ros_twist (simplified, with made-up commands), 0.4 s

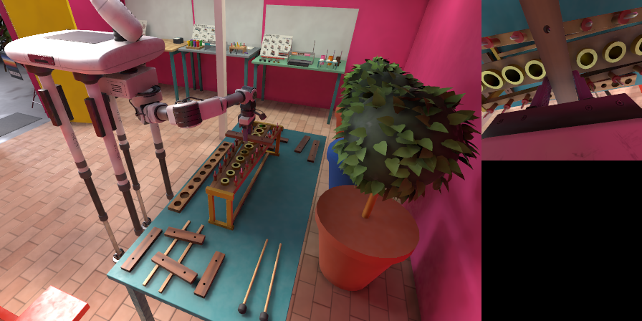R 659 187 278, 0 -1 -100, 0 -100 1, 41. Base. Camera 1027 -891 933, -28 77 -58, 93 36 1

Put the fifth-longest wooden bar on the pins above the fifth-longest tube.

twist: {linear: {x: 0.000, y: 0.000, z: -0.044}, angular: {x: 0.00, y: 0.00, z: 0.00}}
gripper: {position: 0.028}
cmd_vel: {linear: {x: 0.000, y: 0.000}, angular: {z: 0.000}}
